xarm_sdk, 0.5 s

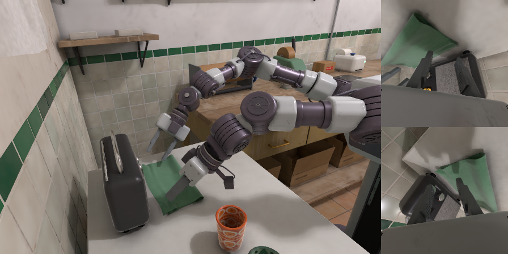R 772 -317 896, 69 23 -69, -72 35 -60, 50. L 772 -116 895, 54 -31 -78, 73 63 25, 50. Camera 893 324 1303, -33 -84 -43, -92 39 -5
right.set_servo_cartesian([771.8, -317.0, 895.7, -138.9, 23.9, -96.6])
right.set_gripper_position(410)
left.set_servo_cartesian([771.7, -116.4, 895.2, 162.0, 34.9, 120.2])
left.set_gripper_position(408)

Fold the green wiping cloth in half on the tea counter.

right.set_servo_cartesian([770.3, -317.1, 909.1, -138.9, 23.5, -97.1])
right.set_gripper_position(655)
left.set_servo_cartesian([770.6, -115.7, 908.9, 162.2, 35.2, 120.2])
left.set_gripper_position(653)
